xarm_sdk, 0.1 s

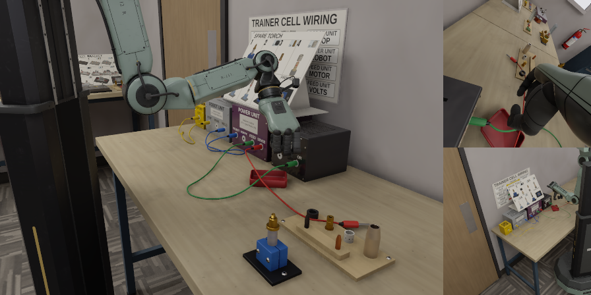R 497 113 103, 3 13 -99, 35 -93 -11, 12, tips 22 35 129, 23 78 131, 8 52 90, -13 48 79. Base. Camera 424 -795 430, -11 94 -32, 99 11 -1
arm.set_servo_cartesian([496.8, 113.3, 103.4, -173.7, -4.3, 19.9])
arm.set_gripper_position(87)
arm.move_thumb(22.2, 34.5, 128.9)
arm.move_index(23.4, 78.4, 130.8)
arm.move_middle(7.8, 52.3, 89.8)
arm.move_ring(-13.4, 48.3, 79.4)
base.move(0.0, 0.0, 0.0)

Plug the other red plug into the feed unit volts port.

arm.set_servo_cartesian([528.7, 69.5, 91.3, -175.5, -0.3, 18.7])
arm.set_gripper_position(85)
arm.move_thumb(22.1, 34.1, 128.2)
arm.move_index(23.3, 77.7, 131.1)
arm.move_middle(7.4, 52.6, 89.8)
arm.move_ring(-13.4, 48.1, 79.1)
base.move(0.1, 0.0, 0.0)
